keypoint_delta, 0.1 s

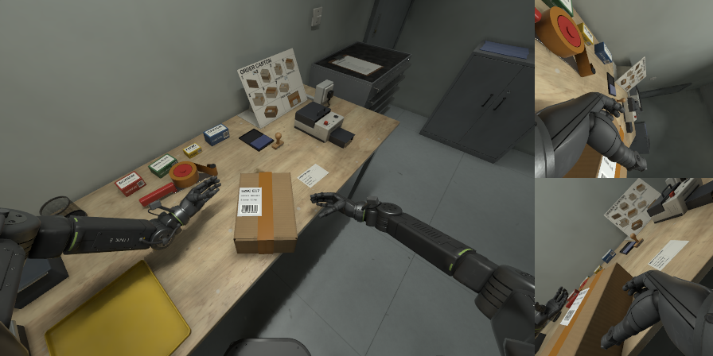R 164 577 385, -97 17 -16, -12 24 96, 75, tips 12 -4 105, 18 83 106, 3 83 105, -10 84 102, -23 82 89. L -165 505 410, 89 -35 30, 15 -39 -91, 75, tips 12 5 104, 18 -83 105, 4 -83 106, -11 -83 102, -23 -80 90. Base. Head 0 49. Camera 1559, 0 75 66, 100 0 0

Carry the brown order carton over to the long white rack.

R486527491487464519500476526t500500500i500500500m500500500r500500500l499501499 L486503504510533475522524471t500500500m500500500r500500500l500498499 B500500500
